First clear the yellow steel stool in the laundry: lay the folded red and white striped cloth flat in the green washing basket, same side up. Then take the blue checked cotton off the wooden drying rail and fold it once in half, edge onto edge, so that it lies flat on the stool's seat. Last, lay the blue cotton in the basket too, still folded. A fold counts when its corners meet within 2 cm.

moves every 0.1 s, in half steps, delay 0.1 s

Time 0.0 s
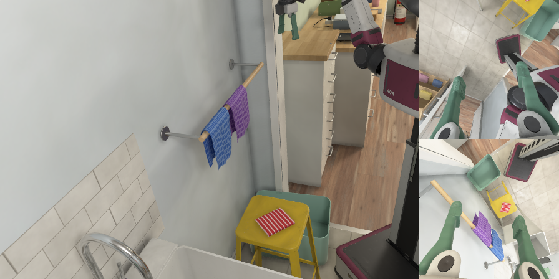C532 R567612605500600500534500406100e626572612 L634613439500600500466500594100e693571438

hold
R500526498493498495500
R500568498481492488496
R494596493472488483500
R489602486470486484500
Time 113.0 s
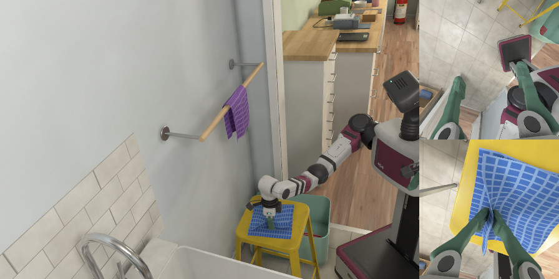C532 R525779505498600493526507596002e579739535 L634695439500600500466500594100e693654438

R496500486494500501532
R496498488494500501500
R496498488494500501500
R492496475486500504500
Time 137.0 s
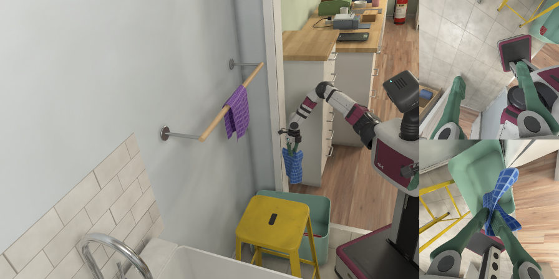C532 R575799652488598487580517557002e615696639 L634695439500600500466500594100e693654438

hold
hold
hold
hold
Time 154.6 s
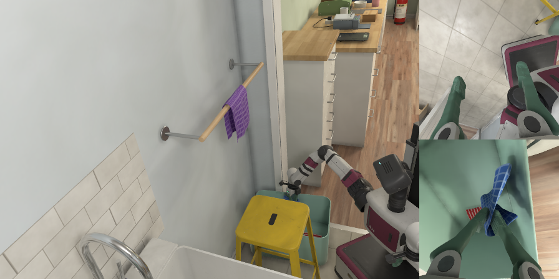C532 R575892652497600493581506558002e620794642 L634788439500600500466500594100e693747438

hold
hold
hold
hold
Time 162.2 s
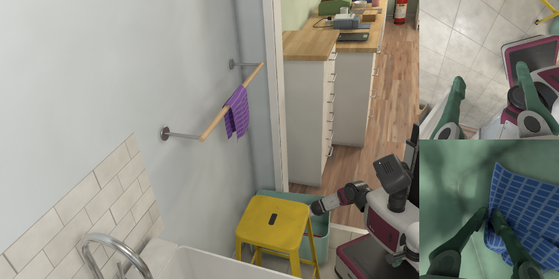C532 R527939618458589485570543557009e601860605 L634788439500600500466500594100e693747438

R491492495497500505519
R485494492497498506500
R478494485495498507500
R475492479493498509500
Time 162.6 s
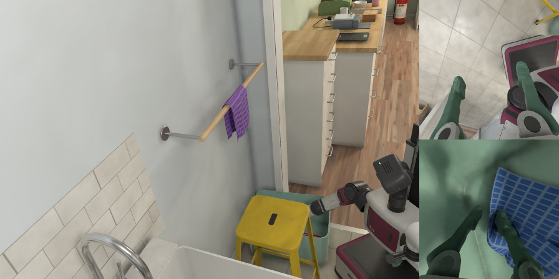C532 R524937616454587483568547557028e600860605 L634788439500600500466500594100e693747438

R475488481493498511500
R484474490495500505500
R498458500498500498500
R514450510501500492500
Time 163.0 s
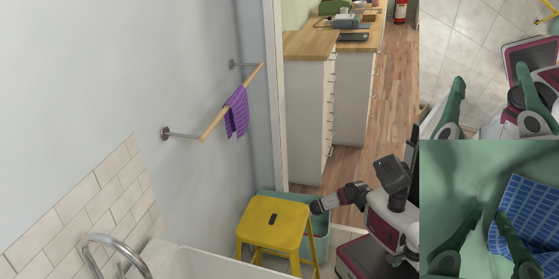C532 R520933613451584479565552555028e599859605 L634788439500600500466500594100e693747438

R523450519502502488500
R535456531504502483500
R546462540507500479500
R551464545507502475500
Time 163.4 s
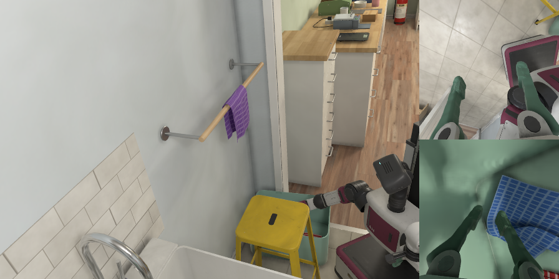C532 R528921620461591483572541556028e608856617 L634788439500600500466500594100e693747438

R549468546507502475500
R532482528504500483500
R512494510
R502500502
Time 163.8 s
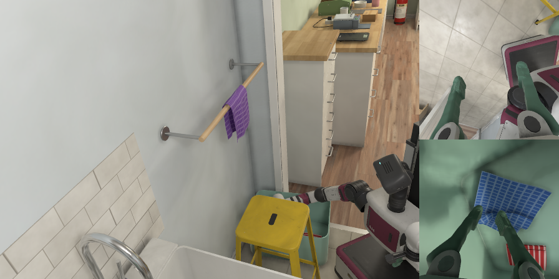C532 R534917626472595486576531557028e610852622 L634788439500600500466500594100e693747438

hold
R500504502502500500500
R508524511508500497500
R515546522514502496500
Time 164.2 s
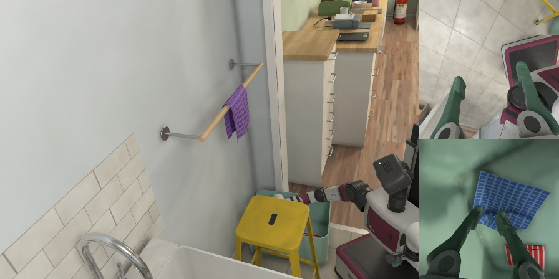C532 R535918627473595487576529557028e609852622 L634788439500600500466500594100e693747438

R518556526516502496500
R518556526516502496500
R515552524514502496500
R511544519512500496500
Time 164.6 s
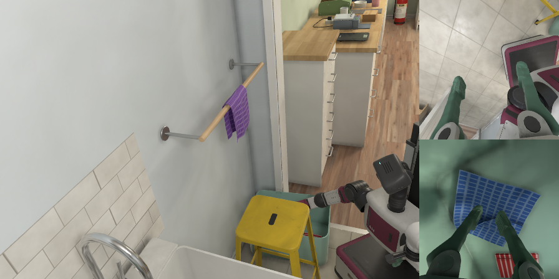C532 R538930632476597498578521559028e608857616 L634788439500600500466500594100e693747438

R508534511
R505526503504500499500
R503522504
R500522502
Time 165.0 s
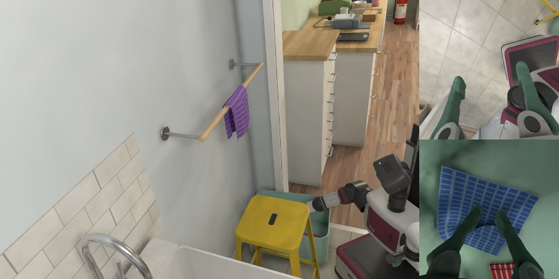C532 R540938634477597502578517560028e605859611 L634788439500600500466500594100e693747438

R500522500
R500520500
R500512500
hold
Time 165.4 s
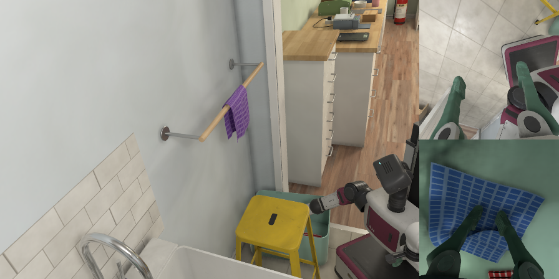C532 R540942635477597503578517560028e599858606 L634788439500600500466500594100e693747438

hold
R502506500
R504508501
R509508507
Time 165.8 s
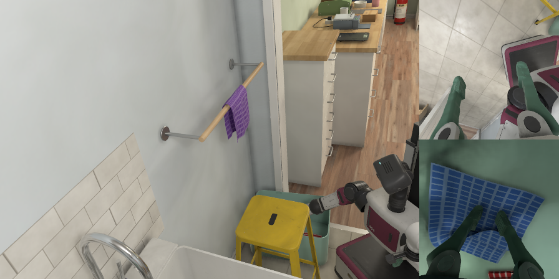C532 R540942635477597503578516560027e599858606 L634788439500600500466500594100e693747438

R514508512
R516508514
R518508516
R518508516
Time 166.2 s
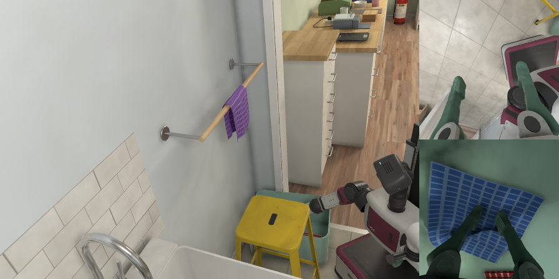C532 R542942637477597503578517560026e600858607 L634788439500600500466500594100e693747438

R518508516
R520508515
R518508516
R513508508
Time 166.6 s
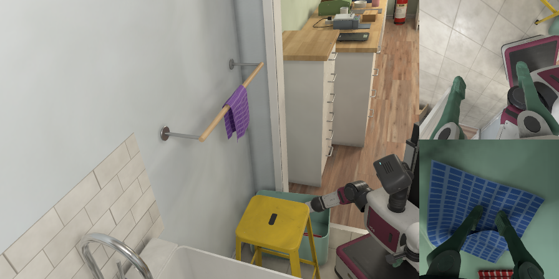C532 R545942641477597503578516560027e602858610 L634788439500600500466500594100e693747438

R508508503
hold
hold
hold
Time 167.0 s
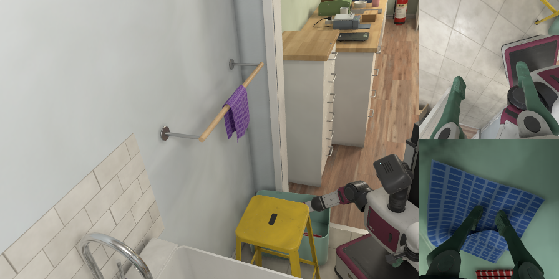C532 R545942642477597503578517560027e603858610 L634788439500600500466500594100e693747438

R506500499500502498500
R505494495497502494500
R508494485495500493500
R511496476493500493500
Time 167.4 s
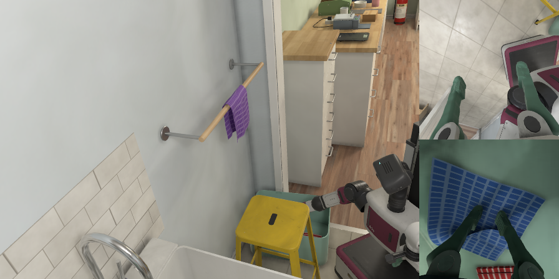C532 R546941641480598502579515559028e604858611 L634788439500600500466500594100e693747438

R516500471491500491500 L500500500
R516500468489500491500
R517500465488500490500
R517498465486500490500
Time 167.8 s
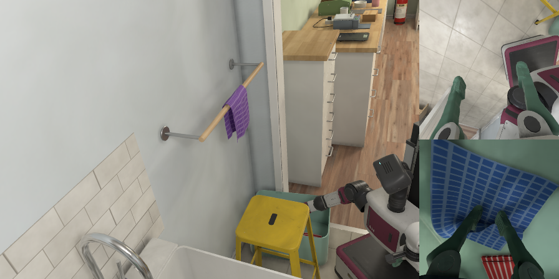C532 R550941633488599494580513558028e607859612 L634788439500600500466500594100e693747438

R517496465484500490500
R519496465484500490500
R521496465484500490500
R521492465486500490500
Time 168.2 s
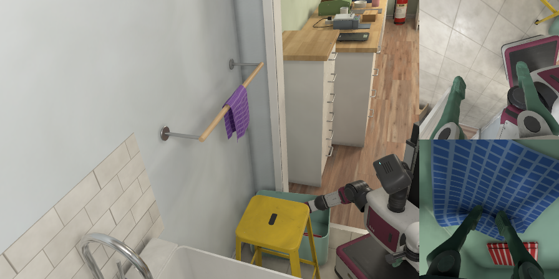C532 R555941625495598483581514556028e609859613 L634788439500600500466500594100e693747438

R516480471489500493500
R507468481492500499500
R495456493495502507500
R484448504497502510500
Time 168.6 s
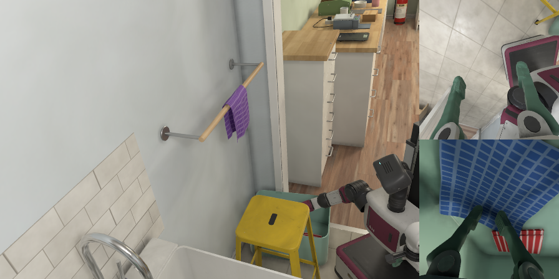C532 R556935621497597478582515555028e613859617 L634788439500600500466500594100e693747438

R470452516502500514500
R455458526505500520500
R448462536507502521500
R448466536509502521500
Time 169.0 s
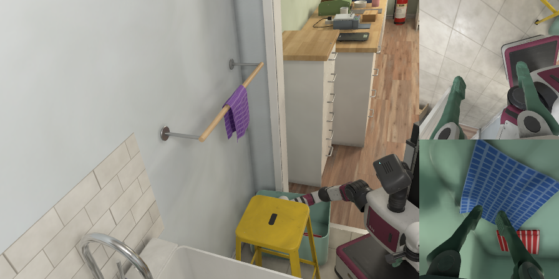C532 R549925625485597480580524555028e616854624 L634788439500600500466500594100e693747438

R467480523506500513500
hold
R498500500500500502500
hold
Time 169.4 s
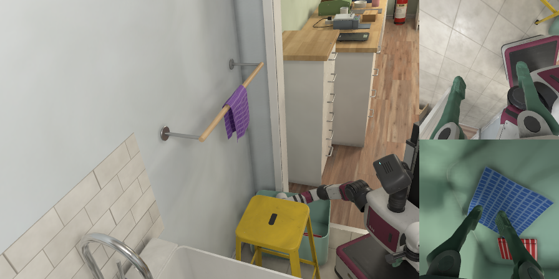C532 R543921629477596483578528556028e614851625 L634788439500600500466500594100e693747438

R500504498500500500490
R497522490500500502500
R493542481499500504481
R491550477
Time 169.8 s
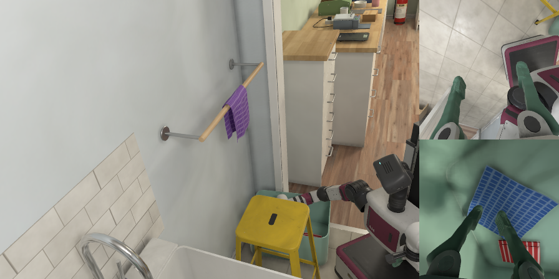C532 R542925628476595483577530556028e614852624 L634788439500600500466500594100e693747438

R489548477501500504473
R489544477501500506500
R489542481501500506500
R486536486501500508500
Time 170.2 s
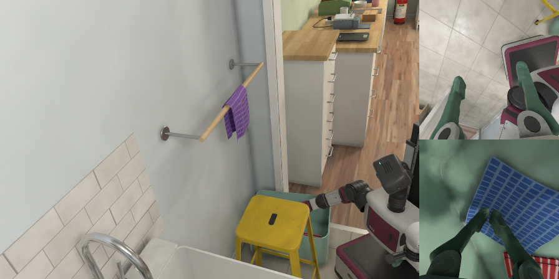C532 R540935622472594482576533556000e610858615 L634788439500600500466500594100e693747438

R482528490501500510500
R481518491499500510500
R476508489499500508500
R476502489501500508500
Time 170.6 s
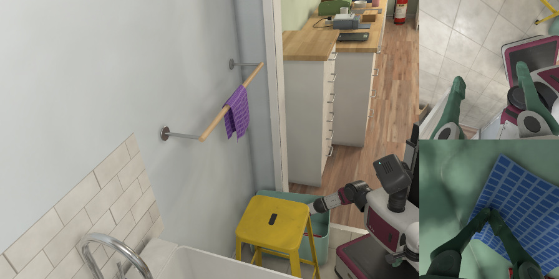C532 R535941620466592482574539556000e605860608 L634788439500600500466500594100e693747438

R474498487501500508500
R474498487499500508500
R474498487499500508500
R474500489499500508500
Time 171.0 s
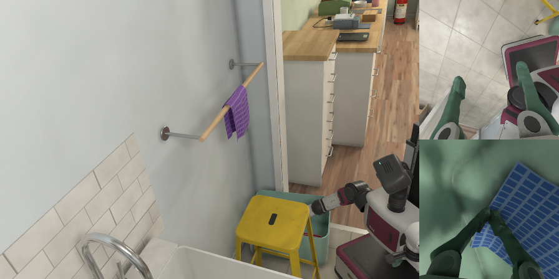C532 R530941617461590481571543556000e602860606 L634788439500600500466500594100e693747438

R474500489499500508500
R474498489499500506500
R476498489499500506500
R479494491499500506500
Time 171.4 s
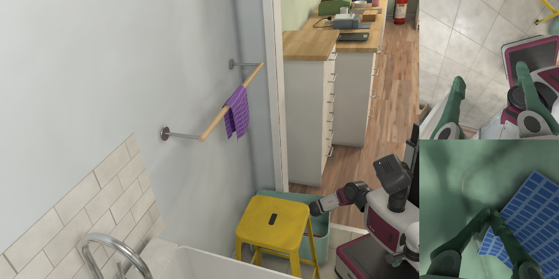C532 R524940614455587480568548555000e595858601 L634788439500600500466500594100e693747438

R483488494499498504500
R492470499498500502500
R503452504498500500500
R516446512499500496500
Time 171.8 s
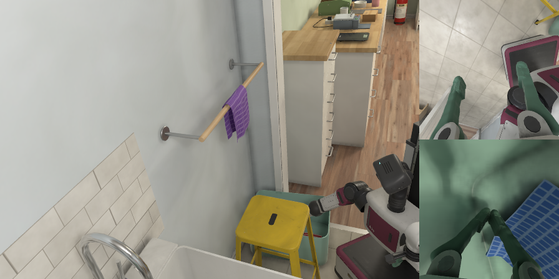C532 R522934614454586479567550555000e600859606 L634788439500600500466500594100e693747438

R525444519501500490500
R534446528504500483500
R541446533507502479500
R543446536509502477500
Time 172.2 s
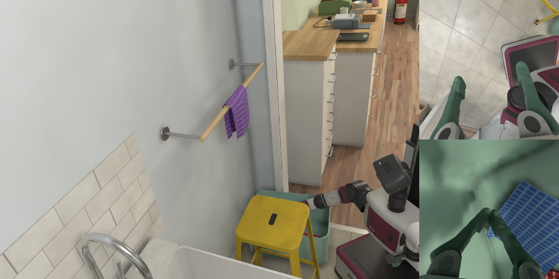C532 R528923619461590482572542556000e607857614 L634788439500600500466500594100e693747438

R541448535509502477500
R525468523506500483500
hold
R502500502500500498500
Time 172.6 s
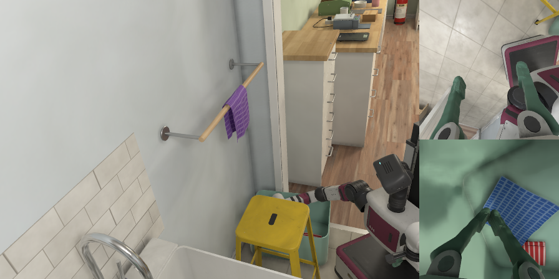C532 R535915624474596487577529557000e610851622 L634788439500600500466500594100e693747438

hold
hold
R500498500
R500488500e500490500 L500490500e500490500
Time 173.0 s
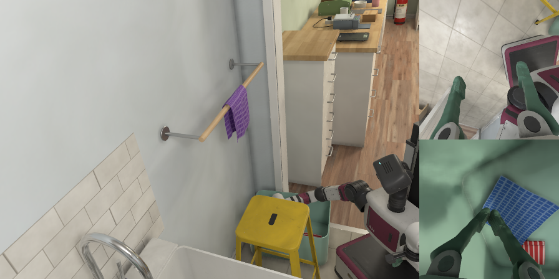C532 R535915624474596487577529557000e610851623 L634788439500600500466500594100e693747438

R500474500e500474500 L500474500e500474500
R500462500e500462500 L500460500e500462500
R500460500e500460500 L500458500e500460500
R500468500e500466498 L500468500e500464498
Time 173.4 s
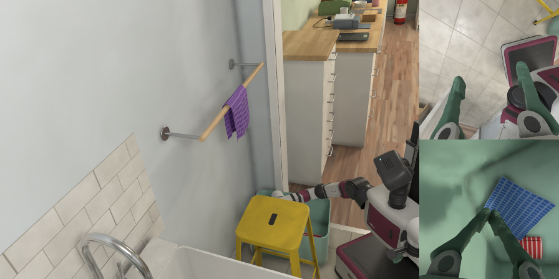C532 R535907624474596487577529557000e610844623 L634780439500600500466500594100e693739438

R500482500e500480498 L500484500e502480498
hold
hold
hold
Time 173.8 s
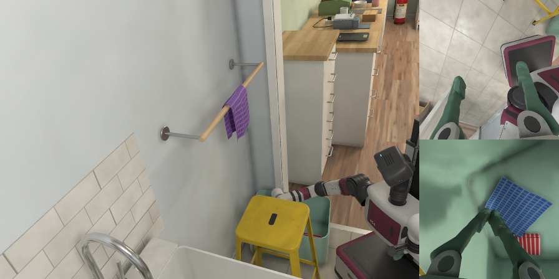C532 R535905624474596487577529557000e610841622 L634778439500600500466500594100e693737438

hold
R530516510500502498510
R559534520499502496515
R570540523499502496500
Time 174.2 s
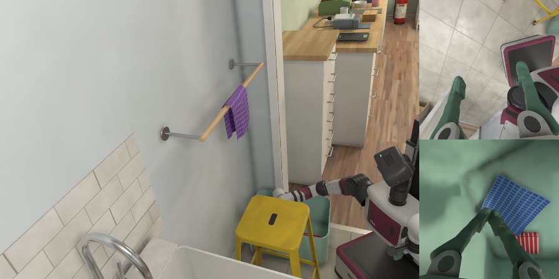C532 R541908627475596488578527556000e615842625 L634778439500600500466500594100e693737438

R570540521499502496522
R568540521499502496500
R566540521499502496518
R561542520499502496500
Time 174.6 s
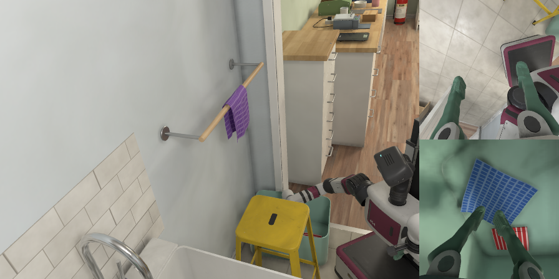C532 R556917632478597488580525555027e626842628 L634778439500600500466500594100e693737438

R555544519499502496500
R545546516
R536548515
R532552514500502498500
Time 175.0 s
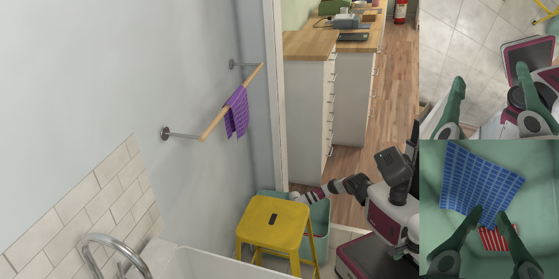C532 R566928636479597488580524554028e631845626 L634778439500600500466500594100e693737438

R526550511
R519542507500500500500
R513534504
R506528503500500498500
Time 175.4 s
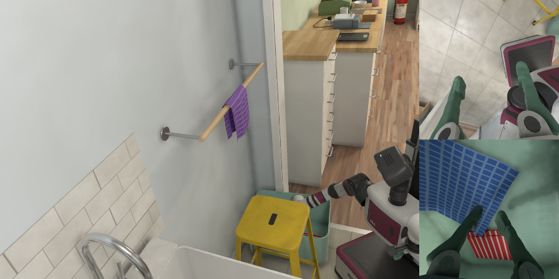C532 R571937637480597487581524554028e630849623 L634778439500600500466500594100e693737438

R500524502
R500522502500500500500
R500520500
hold
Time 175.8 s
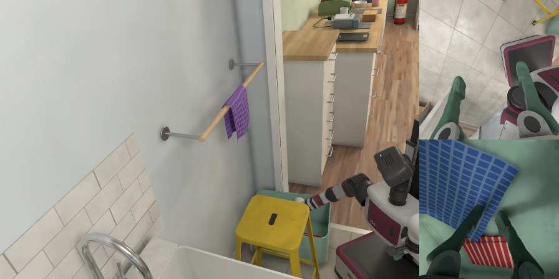C532 R571942638480597486581524554028e625851619 L634778439500600500466500594100e693737438

R500506500
hold
hold
R498504498
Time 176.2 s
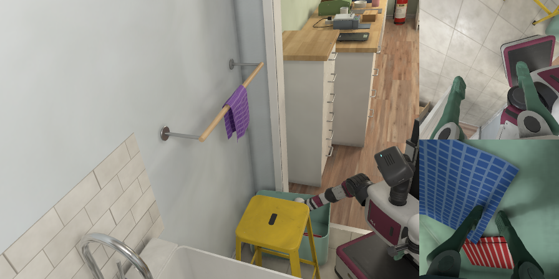C532 R571943638481597487581523554027e624851618 L634778439500600500466500594100e693737438

R495502497
R489502495
R485502492 L500498500
R482502490
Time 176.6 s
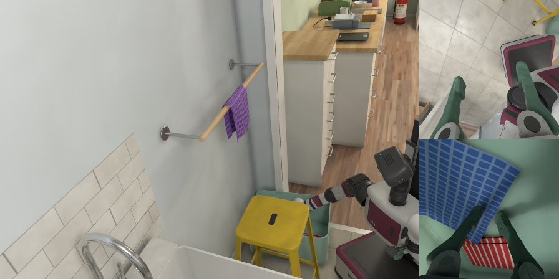C532 R570942637481597487581523554028e623852618 L634778439500600500466500594100e693737438

R484502490
R484502490
R485502492
hold
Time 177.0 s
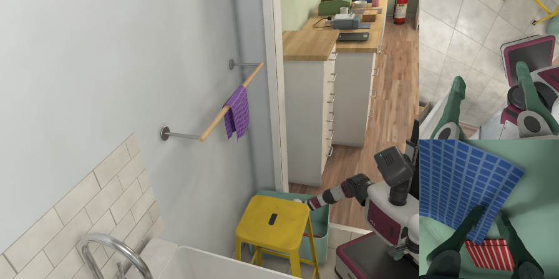C532 R566942636481597487581523554028e620852616 L634778439500600500466500594100e693737438

R495502497
hold
hold
R500500498
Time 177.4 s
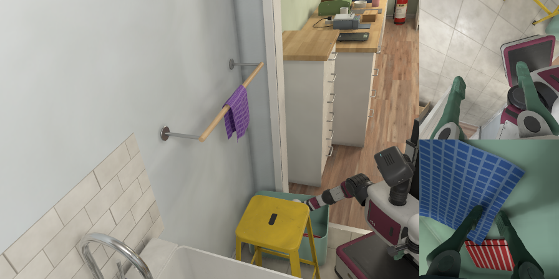C532 R566942635481597487581523554028e619852616 L634778439500600500466500594100e693737438

R498500498
R496498499
R494498497
R492500497
